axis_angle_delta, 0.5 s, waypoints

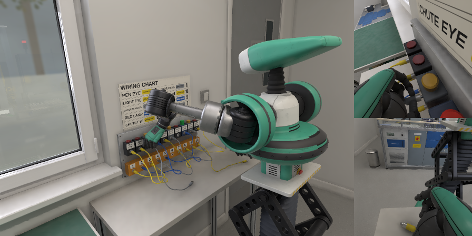R 340 -318 62, -19 -49 -85, -94 35 0, 71, tips 15 -12 123, 15 104 124, 6 44 74, -10 40 66, -21 39 60. L 581 217 201, 35 -10 -93, 7 -99 14, 2, tips 17 -35 106, 20 -57 108, 7 -45 62, -10 -43 56, -22 -42 51. Base. Camera -371 810 666, 74 -61 -27, -65 -76 -5

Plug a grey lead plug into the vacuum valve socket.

right position: 0.1 0.0 0.0; gripper: 7.1; thumb: 0.0 0.0 0.0; index: 0.0 0.2 -0.1; middle: 0.0 0.0 0.0; ring: 0.0 0.0 0.0; little: 0.0 0.0 0.0
left position: 0.2 0.0 0.0; rotation: -0.34 -0.84 0.43 0.1; gripper: 0.0; thumb: 0.2 -0.7 -0.3; index: 0.0 0.8 -0.5; middle: 0.0 0.0 0.0; ring: 0.0 0.0 0.0; little: 0.0 0.0 0.1
base: 0.0 0.0 0.0
